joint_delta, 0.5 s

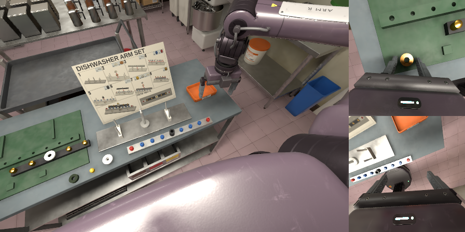R joints 122 68 -123 114 -83 9 148, 419 -330 1023, -1 0 -100, -26 -97 0, 110. L joints 68 72 -116 44 -25 36 -109, 441 682 815, 36 -10 -93, -26 -97 0, 52. Torso joints 782. Base. Camera 119 -25 1478, 49 -21 -85, -39 -92 0

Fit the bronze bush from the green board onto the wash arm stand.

L500501501504501494500458 B500500500
